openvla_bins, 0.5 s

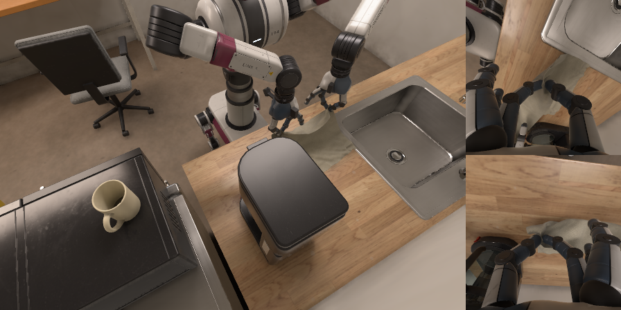R 171 -90 835, 10 59 80, 79 -53 29, 0, tips 0 -12 144, 23 78 145, 0 5 146, -23 80 145. L 359 -182 880, 9 58 81, 75 49 -43, 0, tips 0 12 144, 23 -78 145, 0 -5 145, -23 -78 145. Camera 1723, -5 -51 -86

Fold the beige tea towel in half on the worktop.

109 119 194 143 122 131 0 128 128 128 128 128 128 128 128 128 128 128 128 110 119 194 142 122 131 0 128 128 128 128 128 128 128 128 128 128 128 128
